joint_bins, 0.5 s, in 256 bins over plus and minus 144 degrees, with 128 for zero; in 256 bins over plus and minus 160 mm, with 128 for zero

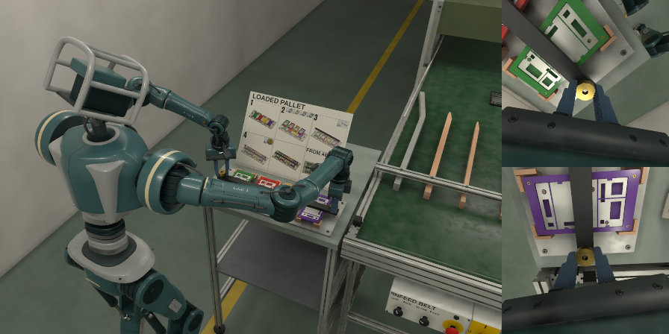R joints 66 65 -63 62 -101 90 -110, 484 -547 58, -1 0 -100, 97 26 -1, 27. L joints 100 -9 -115 72 -71 68 113, 442 -103 59, -1 -1 -100, -62 78 0, 27. Torso joints 454. Base. Camera -655 -931 1121, 67 43 -60, 53 -85 -1

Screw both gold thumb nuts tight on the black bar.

126 128 130 128 127 128 181 0 126 129 131 128 124 130 75 0 129 128 128 128
